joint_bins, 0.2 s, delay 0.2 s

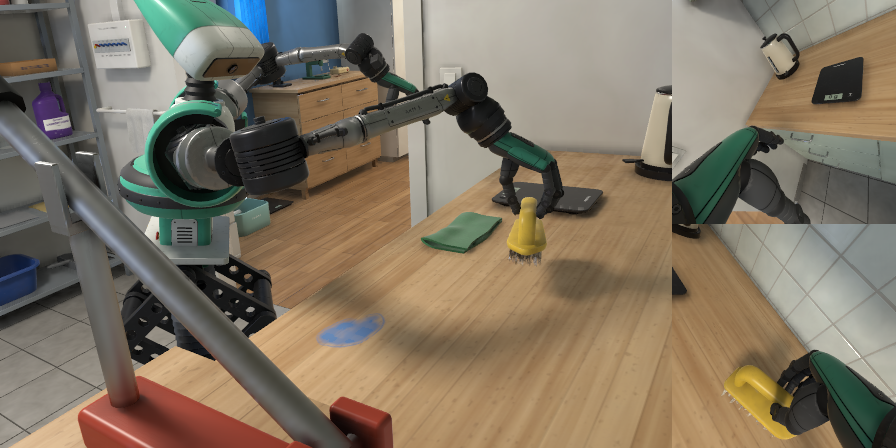R joints 124 70 -107 90 73 -69 45, 593 -430 133, 1 0 -100, 93 -37 1, 22, tips 16 28 124, 21 66 125, 4 64 125, -13 62 122, -28 62 109. L joints 134 53 -109 107 -97 70 -124, 555 184 180, 1 0 -100, -100 0 -1, 96, tips 15 12 123, 21 -106 124, 4 -106 125, -13 -107 122, -28 -104 102. Torso joints 221. Camera 145 -1297 464, 13 93 -34, 98 -17 -8

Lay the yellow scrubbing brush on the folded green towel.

127 113 130 141 122 112 168 17 128 128 128 128 128 128 128 128 128 128 128 128 128 128 128 128 128 128 128 128 128 128 255 128 128 128 128 128 128 128 128 128 128 128 128 128 128 128 128
